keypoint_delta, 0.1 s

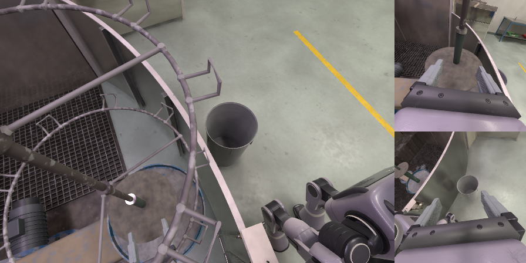R 657 414 421, -71 65 27, 46 13 88, 94. L -140 608 -1, -36 34 87, 93 2 37, 80. Camera 1680, -2 90 44, 100 2 0

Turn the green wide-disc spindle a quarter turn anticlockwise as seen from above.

R500500500 L485502530490500496513501505
